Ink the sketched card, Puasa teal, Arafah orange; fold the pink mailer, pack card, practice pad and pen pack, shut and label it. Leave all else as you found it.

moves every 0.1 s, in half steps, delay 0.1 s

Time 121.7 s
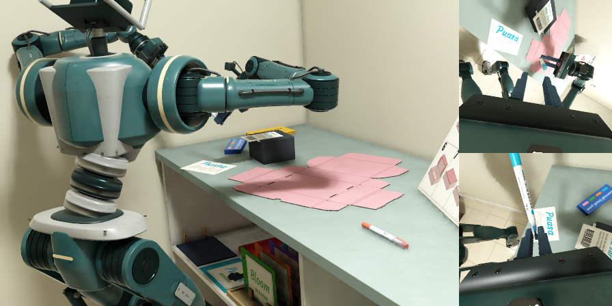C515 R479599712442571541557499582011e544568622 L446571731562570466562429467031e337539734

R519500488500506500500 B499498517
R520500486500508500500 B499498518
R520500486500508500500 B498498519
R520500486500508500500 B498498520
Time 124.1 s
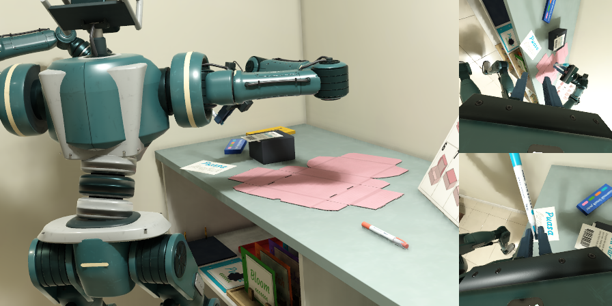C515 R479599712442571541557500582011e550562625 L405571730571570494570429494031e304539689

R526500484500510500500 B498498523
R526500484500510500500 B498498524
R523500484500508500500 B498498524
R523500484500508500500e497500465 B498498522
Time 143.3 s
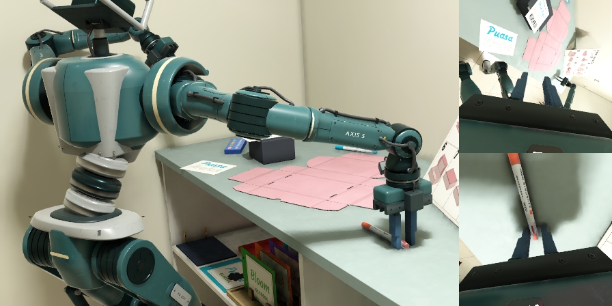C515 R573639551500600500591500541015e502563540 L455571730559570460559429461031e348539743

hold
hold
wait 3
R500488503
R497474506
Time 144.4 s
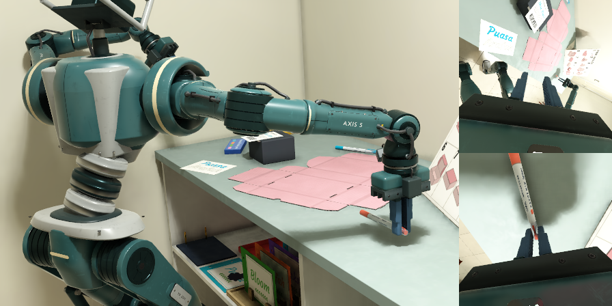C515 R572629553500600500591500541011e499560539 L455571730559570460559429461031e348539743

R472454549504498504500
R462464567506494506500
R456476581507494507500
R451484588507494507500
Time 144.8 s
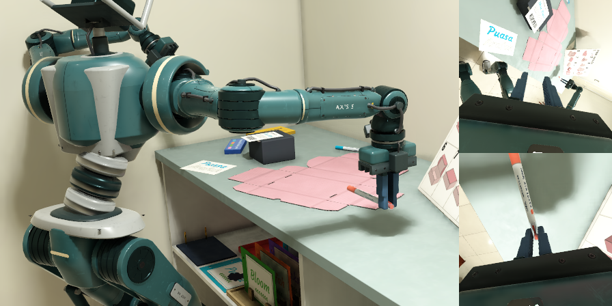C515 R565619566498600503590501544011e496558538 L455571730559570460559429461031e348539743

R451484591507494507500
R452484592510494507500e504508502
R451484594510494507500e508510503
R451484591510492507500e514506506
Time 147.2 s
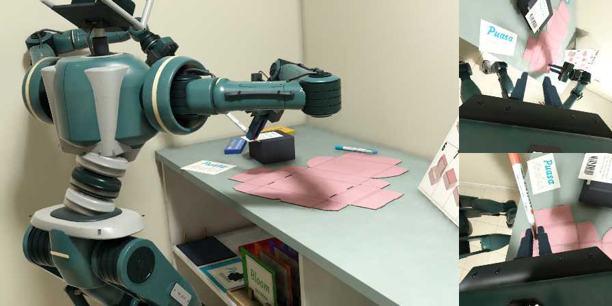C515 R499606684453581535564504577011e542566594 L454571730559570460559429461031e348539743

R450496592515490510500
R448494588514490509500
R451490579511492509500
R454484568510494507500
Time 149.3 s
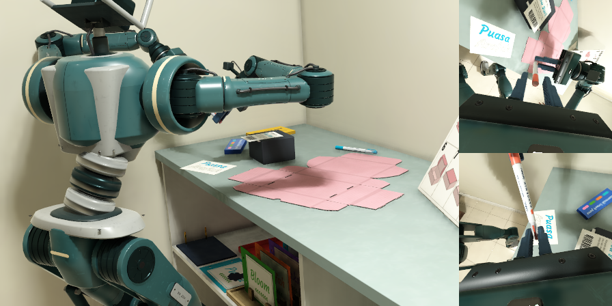C515 R477599715441570540555499583011e541567624 L463581725559570460559429461031e356540746

L524528488
L519522491
L513514493
L506508494
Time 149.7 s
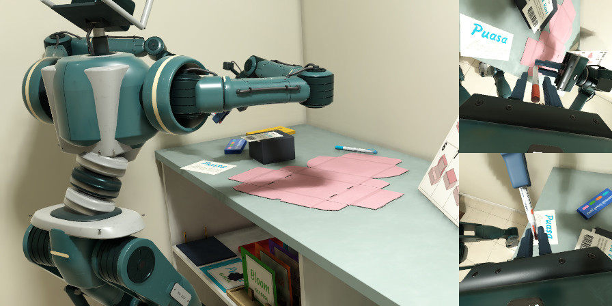C515 R477599715441570540555499583011e541567624 L468586722559570460559429461031e361541747

hold
L500500500
hold
L500500500500500500468
L500500500
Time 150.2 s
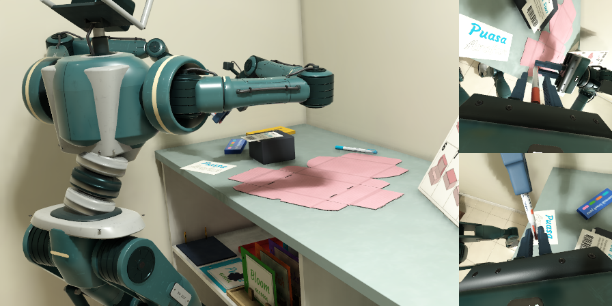C515 R477599715441570540555499583011e541567624 L468587722559570460559429461031e361541747

hold
hold
hold
hold
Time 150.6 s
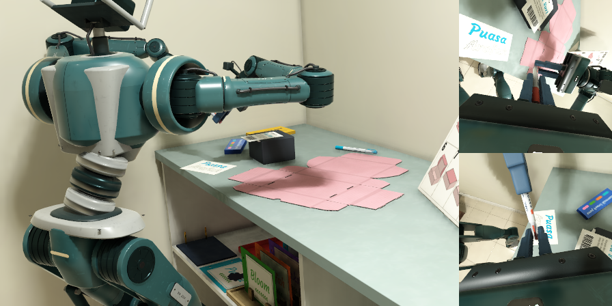C515 R477599715441570540555499583011e541567624 L468587722559570460559429461011e361541747

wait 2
L499498501
L497496503
L497494503
L496492504e496492496
L494492506
L494490506
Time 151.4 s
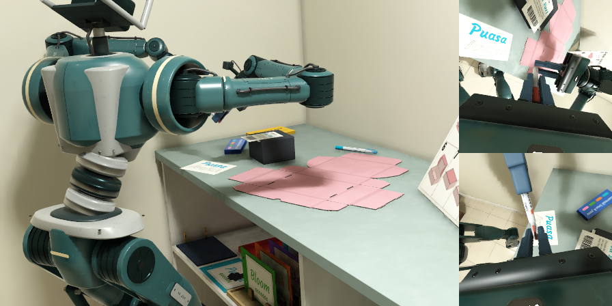C515 R477599715441570540555499583011e541567624 L467586722559570460559429461011e360540747

L496492504
L496492504
L491492505
L490488507
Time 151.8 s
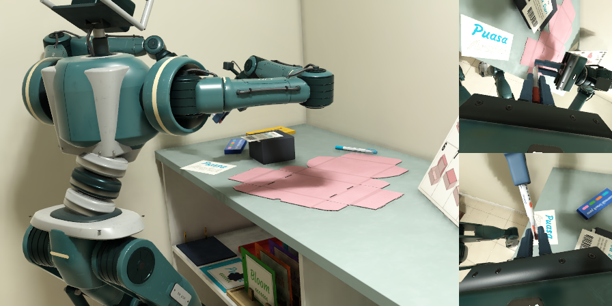C515 R477599715441570540555499583011e541567624 L466584723559570460559429461011e358540746

L487486507
L486484508
L484482510
L486482511
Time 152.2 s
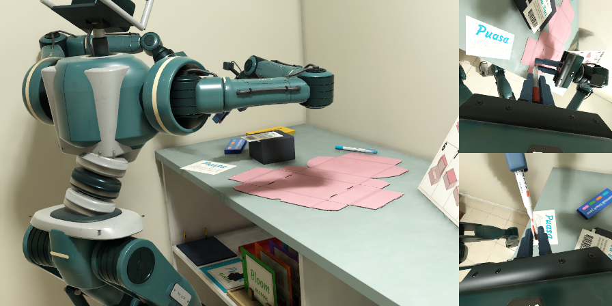C515 R477599715441570540555499583011e541567624 L463581725559570460559429461011e355540746

L488486508
L491490505
hold
hold
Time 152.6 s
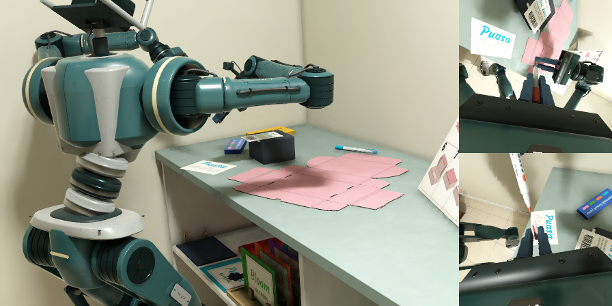C515 R477599715441570540555499583011e541567624 L461578726559570460559429461011e353540745

hold
R500502500496504504500 L499500501501500501500
R500504500493510507500 L496500504503502503500
R503508500490516510500 L493498507504502504500
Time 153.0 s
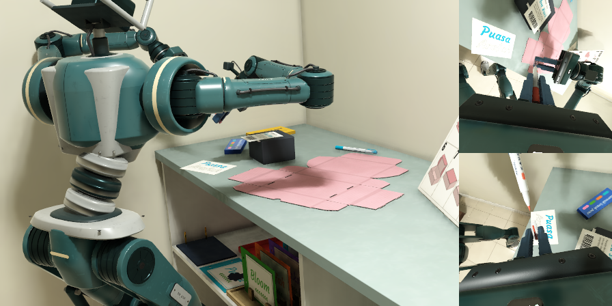C515 R477600715440570540557502582011e541567624 L461578727559571461559430461011e353540745

R503510500487520512500 L491496508504502507500
R503510500486522514500 L491496508505502509500
R503510500486524514500e500496494 L491498508505502509500
R503510500487522515500e502496490 L490498510507502507500
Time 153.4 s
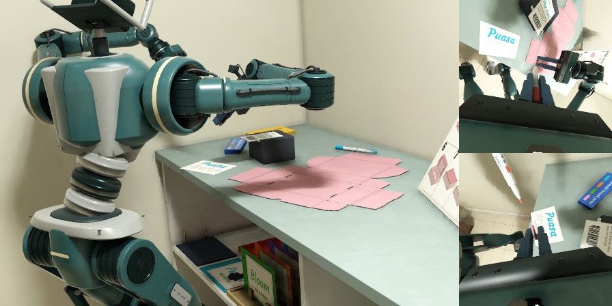C515 R478602715440568542568515571011e542567622 L459578728554575462562434457011e354538745

R503512500487522515500 L490498510507502507500
R504512499486522514500 L493502510505502509500
R504508499486522514500 L494502508505502509500
R504510499486522514500 L496506507507504507500
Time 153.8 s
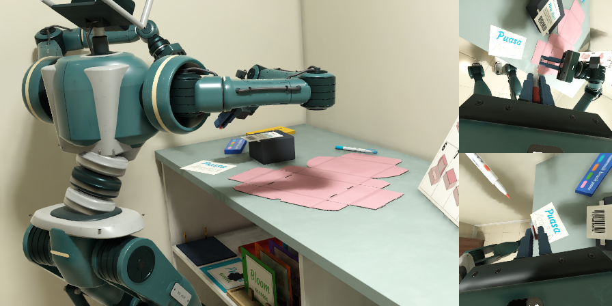C515 R479604715440566545577530556011e542568620 L457578731549580465565440453011e355535744

R504512502486522514500 L494510506506502506500
R504510502486524514500 L497516506504502507500
R504510499486524514500 L498518504505502509500
R504510499486522514500 L500522503507502507500
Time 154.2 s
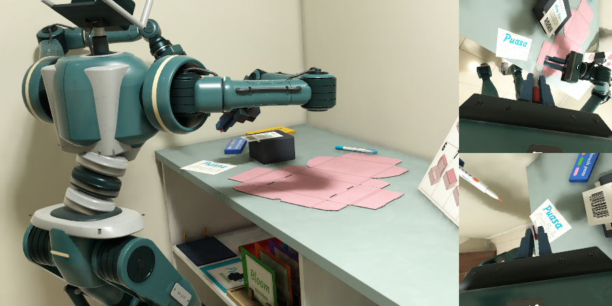C515 R480606715442565548581544538011e542568619 L456580732544584468567446449011e357535744

R503510500487522515500 L501524501506502506500e511494497
R504512502487522515500e500496497 L503526503503502506500
R504512502486522514500e502494496 L503524503506502506500
R506512503486522514500e502496496 L501524504506502506500
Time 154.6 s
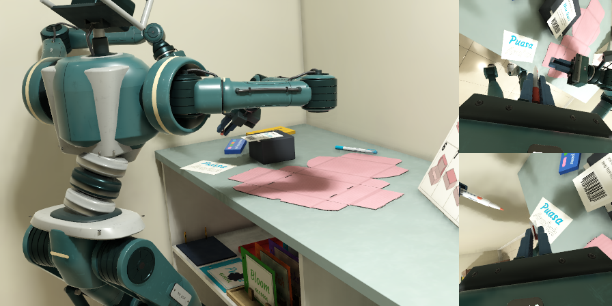C515 R481609715443564551580557519011e542568618 L456585733539587470569451446011e360534744

R504514502486522514500 L501524504506502506500
R506514503486522514500 L503524503506502506500
R506514503486524514500 L501526501504502507500
R506516503486524514500 L501526501504502507500
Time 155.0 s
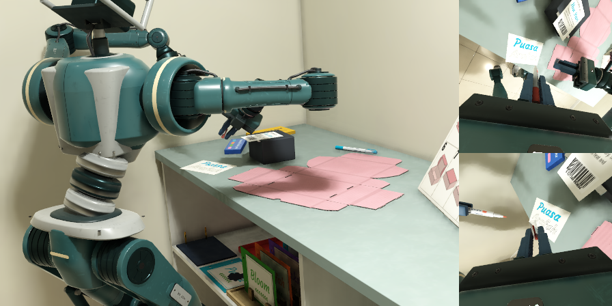C515 R482612716445564554575566498011e542568617 L457591733534590473570456443011e363535745

R504518504486522514500 L503526503506502506500
R504520507486522514500 L503524503506502506500
R505522509486522514500 L501524504506502506500
R504528510486522514500 L501524501504502507500
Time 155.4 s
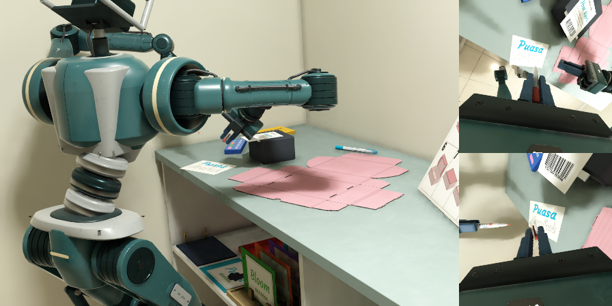C515 R483616717448564556565572478011e542568618 L457596734529593476571462441011e367535745

R504536516487522515500 L503526503504502507500e517496500
R505548523487522515500 L501526504506502506500e517496500
R506554527487524512500 L503524503504502504500e517500500
R505552526487522512500 L503526503506502506500
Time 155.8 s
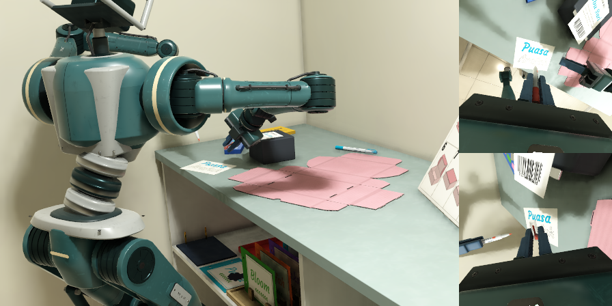C515 R485625721450564558552576460011e541571623 L458602734525595479572468438011e371535745

R504546521488518511500 L503524503506502506500
R503530511493512507500 L501522501506502506500
R501514504 L501524501504502507500
R501506501 L501524501504502507500
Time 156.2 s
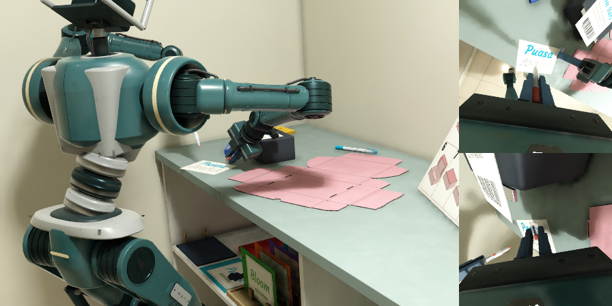C515 R485634725452565559541576449011e540574627 L458607735520596482572473436011e375535746

R500508500 L503524503506500506500
R500510500 L501522504506500506500
R500508500 L500522503506502506500
R500506500 L501520501504502504500
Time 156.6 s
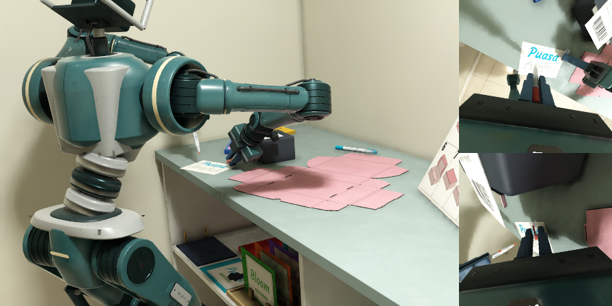C515 R485636725453565559541576449011e540575627 L458612736515598486573479435011e379536746

R499504501 L503514500503502503500
L501508501
R500504500
hold
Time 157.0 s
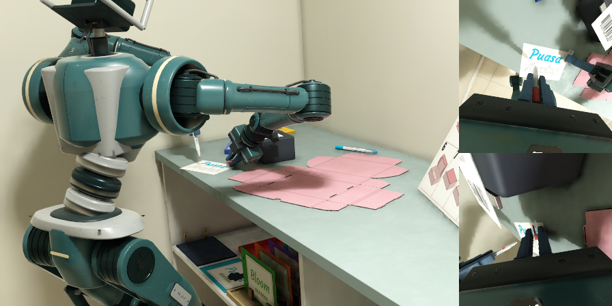C515 R485636725452565559541576450011e540575627 L459615736513598487572482433011e381537746

hold
L500502500
L497508500
L497512500
L500512500e504500499
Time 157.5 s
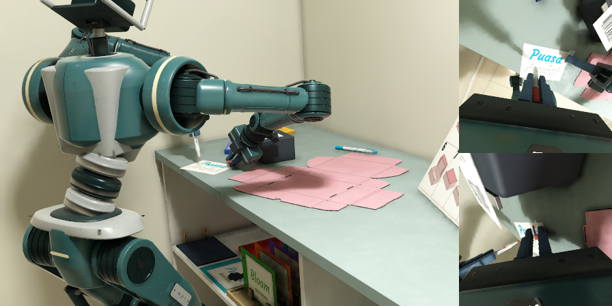C515 R485636725452565559541576450011e540575627 L458616736513598487572482433011e380538746

L500512500e506498497
L500510500
L501508499
L503506500
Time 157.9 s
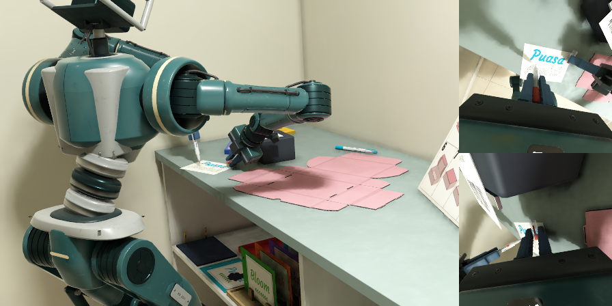C515 R485636725452565559541576450011e540576627 L458619736513598487572482433011e381538746

L503506500
L500504500
hold
hold
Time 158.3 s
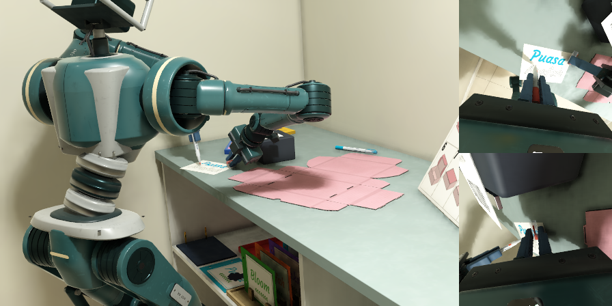C515 R485636725452565559541576450011e540576627 L459620736513598487572482433011e382538746

hold
L500502500
hold
L499504501
hold
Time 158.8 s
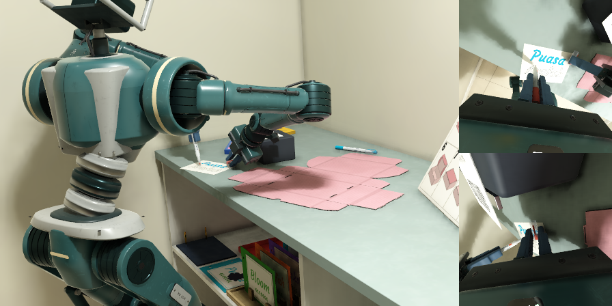C515 R485636725452565559541576450011e540576627 L458620736513598487572482433011e381538746

L501504501
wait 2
L500502500500500500500
hold
L499502499
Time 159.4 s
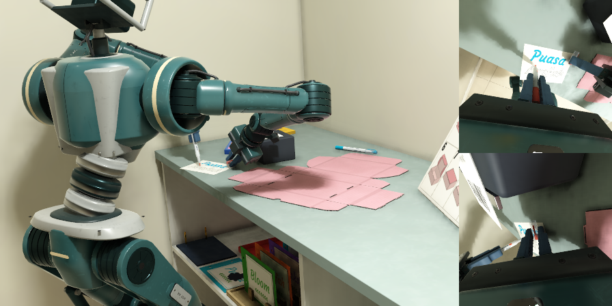C515 R485636725452565559541576450011e540576627 L458620736513598487572482434011e381539746

L497502497
L494504497
hold
L496502498
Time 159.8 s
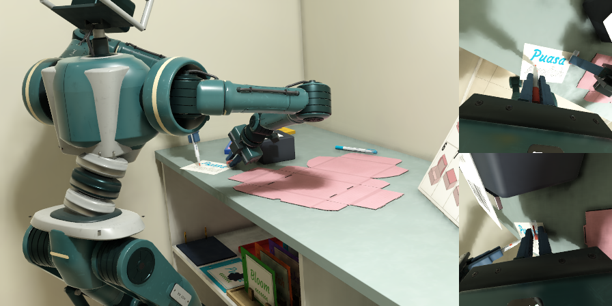C515 R485636725452565559541576450011e540576627 L458620735514598487572481434011e381538746

L494502497
L493502498
hold
hold
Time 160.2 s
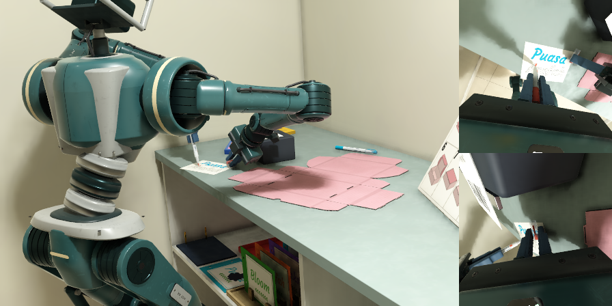C515 R485636725452565559541576450011e540576627 L457620735514598487572481434011e380538746

hold
L496502498
L493502498
L494502497
L496502498
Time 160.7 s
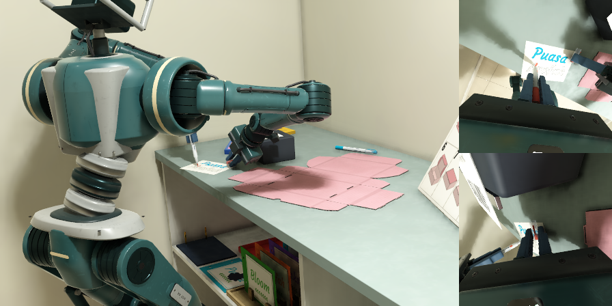C515 R485636725452565559541576450011e540576627 L456620735514598487572481434011e379538746

L497502497
L497502497
L497502497
L496502498
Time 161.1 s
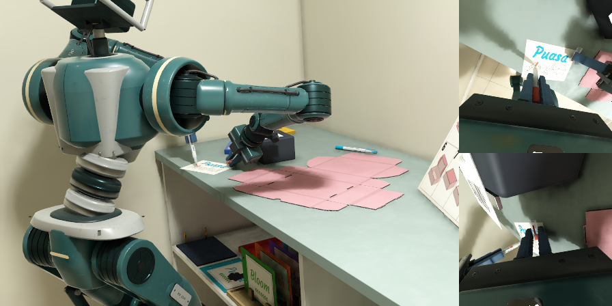C515 R485636725452565559541576450011e540576627 L456620734513598487572482434011e379538746

L496502498
L496502498
L496502498
L496502498
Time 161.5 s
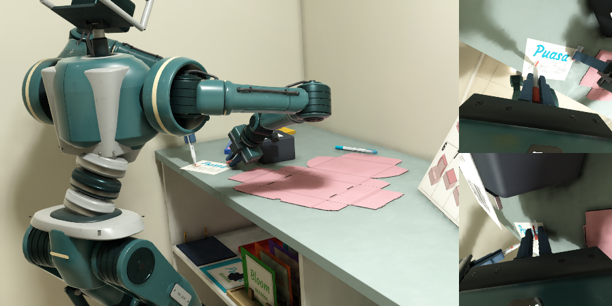C515 R485636725452565559541576450011e540576627 L455620734513598487572481434011e378538746

hold
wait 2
L499502499
hold
L497502497
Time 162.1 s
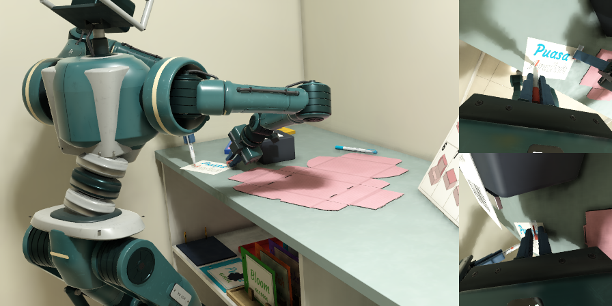C515 R485636725452565559541576450011e540576627 L454620734513598487572481434011e378538746

L496502498
L496502498
hold
L497504497
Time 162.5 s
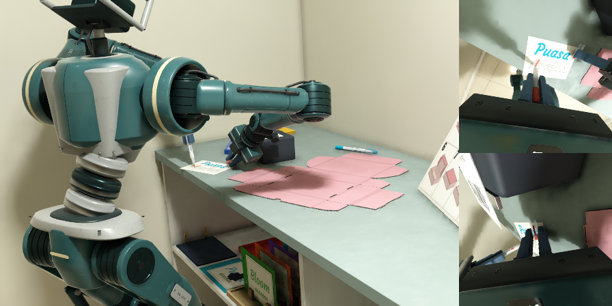C515 R485636725452565559541576450011e540576627 L454620733513598487572481434011e377538746

L497504497
L494504497
hold
L497504497
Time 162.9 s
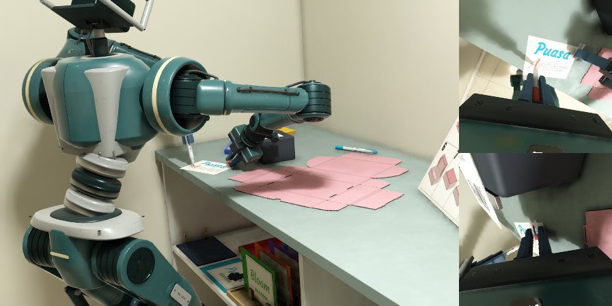C515 R485636725452565559541576450011e540576627 L453620733514598487572481434011e377538746

hold
hold
L497504497
L496504496
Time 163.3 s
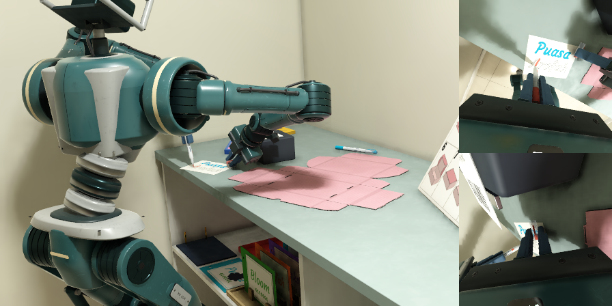C515 R485636725452565559541576450011e540576627 L453620733514598488572481434011e377538746

L496504496
L497504494
hold
L499502493
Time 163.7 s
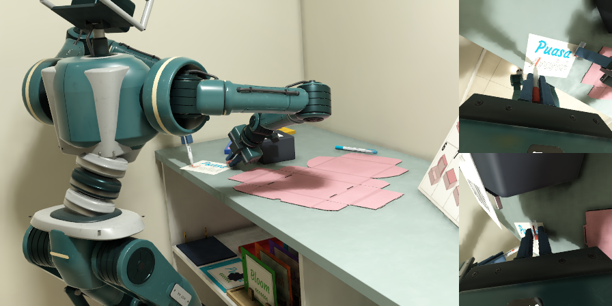C515 R485636725452565559541576450011e540576627 L453620732514598488572482434011e376537746

L502502493
L503502494
L504502496
L504504496
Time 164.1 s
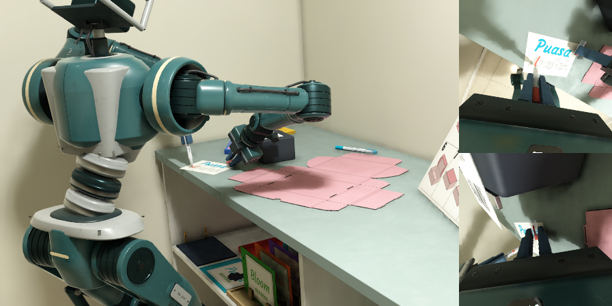C515 R485636725452565559541576450011e540576627 L453620731513598488573482433011e377537746

hold
hold
L504500499
L504498499
L506496503
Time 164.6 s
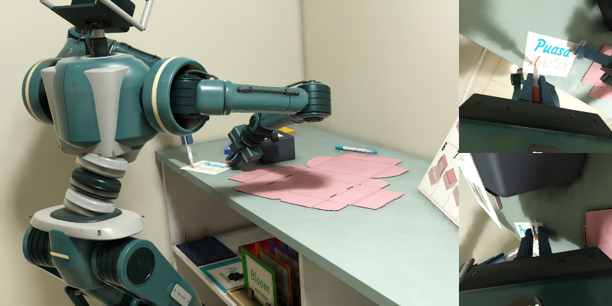C515 R485636725452565559541576450011e540576627 L453620731513598487572482433011e378537746

L507494507
L511496512
L517498515
L517500515e516498499
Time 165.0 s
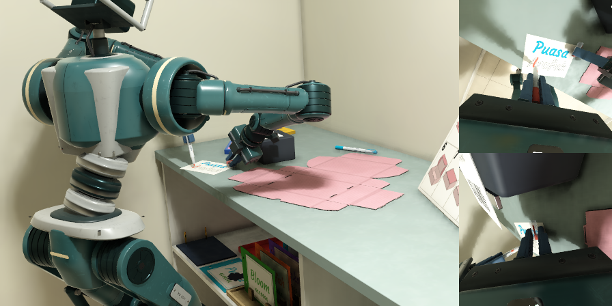C515 R485636725452565559541576450011e540576627 L455619733513598487572482434011e379538746

L514500514
L511500512
L507500507
L504502504
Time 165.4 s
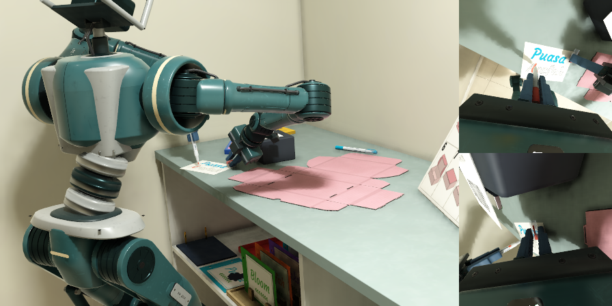C515 R485636725452565559541576450011e540575627 L458619735513598487572482434011e381538746

L503504500
hold
hold
hold
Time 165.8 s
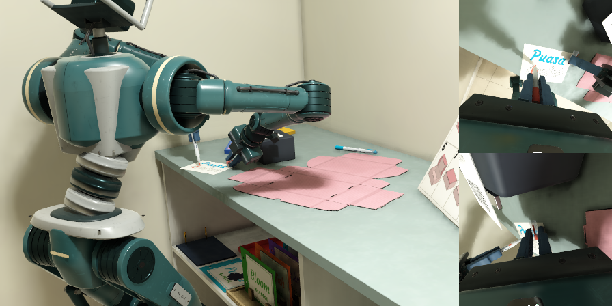C515 R485636725452565559541576450011e540575627 L458620736513598487572482434011e381538746

L500502500
hold
L500504500
L500504500
L500504500
hold
L499504501
L497504503
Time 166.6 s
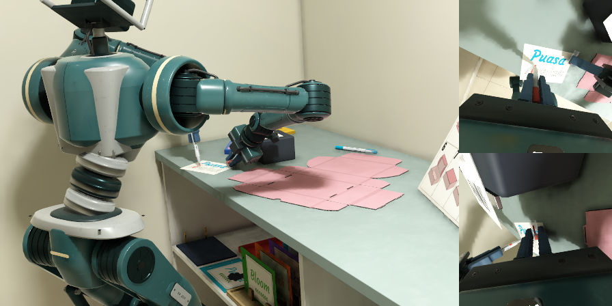C515 R485636725452565559541576450011e540575627 L458620736513598487572482434011e381539746

L496504504
L496504504
L494504503
L494504503
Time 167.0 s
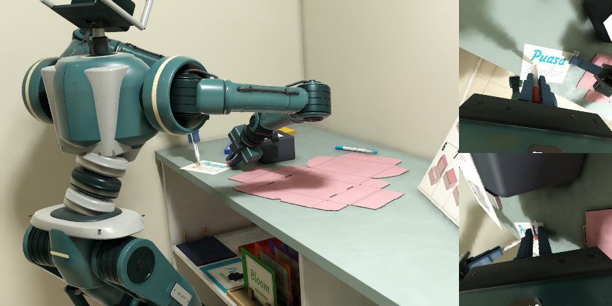C515 R485636725452565559541576450011e540575627 L458620736514598487572481434011e380539746

L493504504
L493504504
L493504501
L493504501
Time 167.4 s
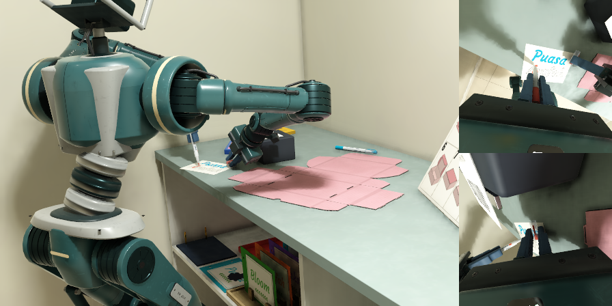C515 R485636725452565559541576450011e540575627 L457620736514598487572481434011e379539746

L493504501
L493504501
L493504501
L493504501
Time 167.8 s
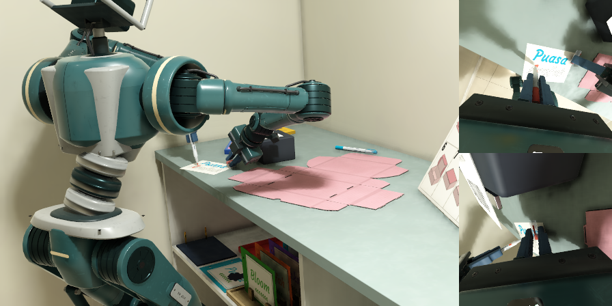C515 R485636725452565559541576450011e540575627 L456620736514598487572481434011e379539746

L493504501
L492504500
hold
L493504498
